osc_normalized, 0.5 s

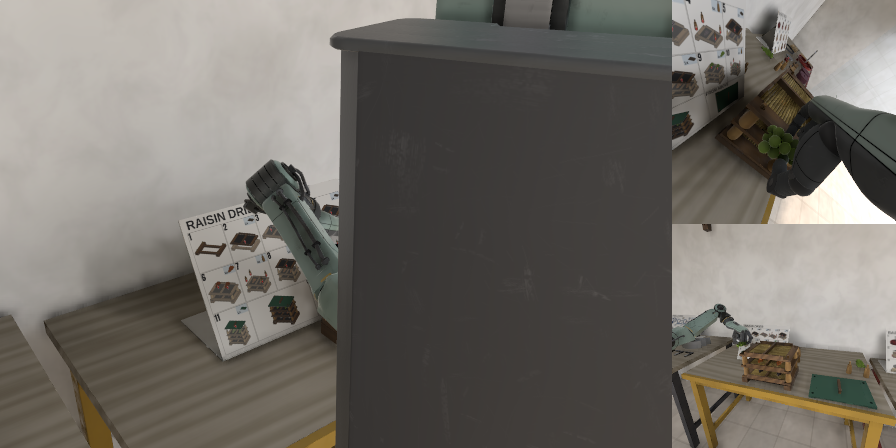R 506 468 199, 4 -15 -99, 95 -31 8, 27, tips 22 24 129, 22 88 131, 8 54 76, -14 52 67. Base. Camera -414 -35 782, 80 44 -41, 49 -87 1

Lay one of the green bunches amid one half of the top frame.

[0.611, -0.200, 0.182, -0.006, -0.067, -0.080, 0.78, 0.000, 0.000, 0.000, 0.000, 0.000, 0.000, 0.000, 0.000, 0.000, 0.000, 0.000, 0.000, 0.000, 0.000, 0.000]
